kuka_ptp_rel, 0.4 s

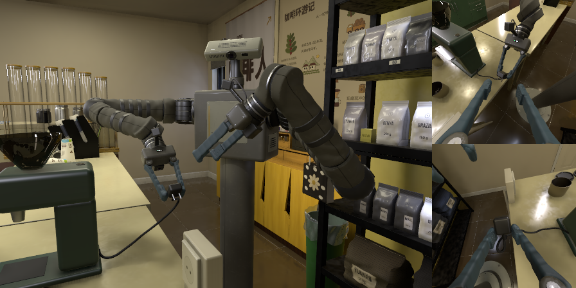R joints 93 44 -105 130 -140 43 37, 465 18 145, 36 67 -65, 86 -51 -6, 34. L joints 48 39 -18 114 -121 122 -79, 465 138 267, 2 -74 -67, -99 8 -11, 60. Camera 1077 511 386, -86 -49 -13, -50 87 0

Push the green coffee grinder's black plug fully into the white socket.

R: PTP_REL {A1 3.89, A2 -1.76, A3 -5.73, A4 -5.38, A5 18.00, A6 -14.89, A7 -17.02}
R: GRIP(0.3)
L: PTP_REL {A1 8.16, A2 -3.73, A3 -13.04, A4 -8.62, A5 -1.43, A6 3.34, A7 -6.11}
